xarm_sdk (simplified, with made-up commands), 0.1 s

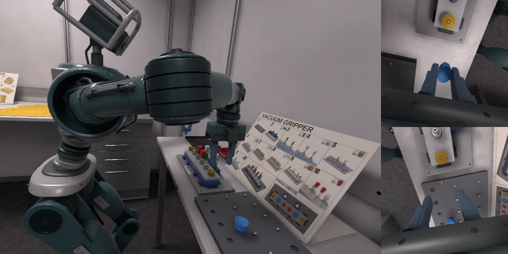R 415 -268 120, 0 1 -100, 100 4 0, 46. L 408 105 120, -1 1 -100, -100 -1 1, 23. Base. Camera 149 -727 345, 31 92 -24, 95 -29 10
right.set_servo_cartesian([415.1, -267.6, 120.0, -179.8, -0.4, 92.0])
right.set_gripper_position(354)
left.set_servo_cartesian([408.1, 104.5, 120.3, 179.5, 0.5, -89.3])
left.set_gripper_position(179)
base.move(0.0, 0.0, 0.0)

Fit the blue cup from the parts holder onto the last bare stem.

right.set_servo_cartesian([413.4, -322.4, 118.5, -179.7, -0.1, 92.0])
left.set_servo_cartesian([413.8, 50.5, 120.3, 179.7, 0.3, -89.3])
left.set_gripper_position(145)
